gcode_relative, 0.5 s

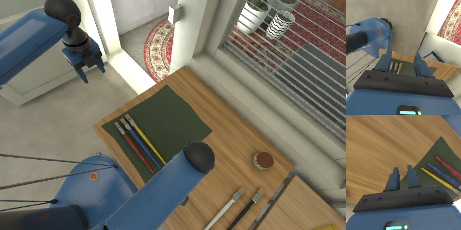R 419 -196 65, 0 0 -100, -70 72 0, 24. L 375 259 160, 0 0 -100, 100 9 0, 60. Base. Camera 293 -200 679, 35 27 -90, 76 -65 9

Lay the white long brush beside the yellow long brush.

T1 G91 G1 X7.5 Y-79.5 Z-1.5 A0.0 B-0.2 C-18.8 S28.6
